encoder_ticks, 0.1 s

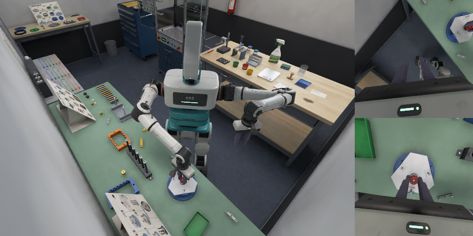R joints 105 3 -121 71 -64 67 100, 511 -5 926, 0 0 -100, -66 -75 0, 28. L joints 127 67 -104 119 -67 101 -115, 355 295 1113, 0 0 -100, 21 -98 0, 38. Torso joints 400. Base. Camera 1008 19 1935, -70 -8 -71, -11 99 0
3238,2076,666,2856,1319,2812,3188,28,3498,2806,869,3405,1285,3197,744,38,400,0,0,2048

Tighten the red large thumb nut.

3239,2078,663,2858,1321,2809,3211,0,3498,2806,869,3406,1286,3197,745,38,400,0,0,2048
